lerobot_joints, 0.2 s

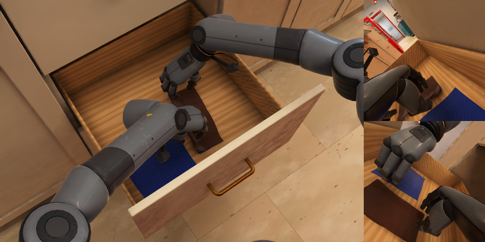R joints 73 44 -89 58 134 -50 -74, 656 -164 498, 1 -1 -100, 16 99 0, 26, tips 17 26 124, 25 68 125, 6 68 125, -14 68 121. L joints 86 27 -100 81 126 -33 -52, 526 -98 507, 0 -1 -100, 15 99 -1, 27, tips 17 -25 123, 25 -68 125, 6 -68 125, -14 -68 121. Torso joints 343. Camera 222 138 1464, 34 -23 -91, -56 -83 1
{"right_j1.pos": 73.0, "right_j2.pos": 43.8, "right_j3.pos": -89.2, "right_j4.pos": 58.4, "right_j5.pos": 134.1, "right_j6.pos": -49.6, "right_j7.pos": -73.7, "right_grip.pos": 27, "right_thumb_x.pos": 16.8, "right_thumb_y.pos": 25.5, "right_thumb_z.pos": 123.6, "right_index_x.pos": 25.5, "right_index_y.pos": 68.5, "right_index_z.pos": 124.8, "right_middle_x.pos": 5.6, "right_middle_y.pos": 68.0, "right_middle_z.pos": 124.6, "right_ring_x.pos": -14.5, "right_ring_y.pos": 68.0, "right_ring_z.pos": 120.8, "left_j1.pos": 85.7, "left_j2.pos": 27.3, "left_j3.pos": -99.9, "left_j4.pos": 81.0, "left_j5.pos": 125.9, "left_j6.pos": -33.0, "left_j7.pos": -52.1, "left_grip.pos": 28, "left_thumb_x.pos": 17.3, "left_thumb_y.pos": -24.8, "left_thumb_z.pos": 123.1, "left_index_x.pos": 25.5, "left_index_y.pos": -68.3, "left_index_z.pos": 124.6, "left_middle_x.pos": 5.6, "left_middle_y.pos": -67.9, "left_middle_z.pos": 124.7, "left_ring_x.pos": -14.5, "left_ring_y.pos": -68.0, "left_ring_z.pos": 120.8, "t1.pos": 342.9}

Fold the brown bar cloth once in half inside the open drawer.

{"right_j1.pos": 77.3, "right_j2.pos": 49.1, "right_j3.pos": -90.5, "right_j4.pos": 65.0, "right_j5.pos": 134.8, "right_j6.pos": -50.5, "right_j7.pos": -70.1, "right_grip.pos": 28, "right_thumb_x.pos": 16.7, "right_thumb_y.pos": 24.8, "right_thumb_z.pos": 123.9, "right_index_x.pos": 25.9, "right_index_y.pos": 68.7, "right_index_z.pos": 124.9, "right_middle_x.pos": 5.6, "right_middle_y.pos": 67.9, "right_middle_z.pos": 124.6, "right_ring_x.pos": -14.5, "right_ring_y.pos": 68.0, "right_ring_z.pos": 120.8, "left_j1.pos": 90.0, "left_j2.pos": 34.9, "left_j3.pos": -99.4, "left_j4.pos": 88.6, "left_j5.pos": 127.9, "left_j6.pos": -34.9, "left_j7.pos": -51.0, "left_grip.pos": 28, "left_thumb_x.pos": 17.2, "left_thumb_y.pos": -24.9, "left_thumb_z.pos": 123.1, "left_index_x.pos": 25.8, "left_index_y.pos": -69.0, "left_index_z.pos": 124.0, "left_middle_x.pos": 5.6, "left_middle_y.pos": -68.1, "left_middle_z.pos": 124.0, "left_ring_x.pos": -14.5, "left_ring_y.pos": -68.0, "left_ring_z.pos": 120.8, "t1.pos": 343.0}
